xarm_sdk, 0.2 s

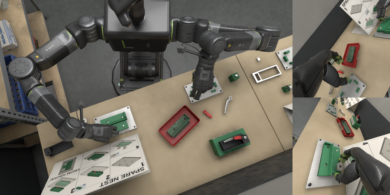R 510 -139 58, 0 0 -100, 6 100 0, 42, tips 15 18 124, 23 75 125, 6 75 125, -10 40 66, -21 39 59. L 331 246 192, 0 0 -100, -100 7 0, 52, tips 15 -13 124, 23 -80 125, 6 -81 125, -10 -41 66, -21 -39 59. Base. Camera 574 45 1009, -23 0 -97, -1 100 0
right.set_servo_cartesian([509.5, -139.2, 58.2, -179.8, -0.3, 176.7])
right.set_gripper_position(372)
right.move_thumb(15.0, 18.1, 124.1)
right.move_index(23.3, 75.1, 125.3)
right.move_middle(6.0, 75.1, 125.1)
right.move_ring(-10.0, 40.1, 65.8)
right.move_little(-21.1, 38.6, 59.5)
left.set_servo_cartesian([330.6, 245.6, 191.8, 179.9, 0.0, -94.3])
left.set_gripper_position(460)
left.move_thumb(15.2, -13.3, 124.4)
left.move_index(23.2, -80.1, 125.4)
left.move_middle(6.3, -80.5, 125.1)
left.move_ring(-10.3, -40.6, 66.4)
left.move_little(-21.4, -38.8, 59.3)
base.move(0.0, 0.0, 0.0)

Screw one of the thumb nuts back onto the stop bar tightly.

right.set_servo_cartesian([509.5, -138.1, 58.4, -179.8, -0.3, 202.3])
right.move_thumb(15.1, 18.1, 124.1)
right.move_middle(6.0, 75.5, 125.1)
right.move_ring(-10.0, 40.2, 65.8)
right.move_little(-20.5, 38.7, 58.9)
left.set_gripper_position(457)
left.move_thumb(15.2, -12.7, 124.4)
left.move_index(23.3, -80.4, 125.4)
left.move_middle(6.3, -80.7, 125.6)
left.move_ring(-10.3, -40.6, 66.5)
left.move_little(-21.2, -38.8, 59.3)
base.move(-0.1, 0.1, 0.0)
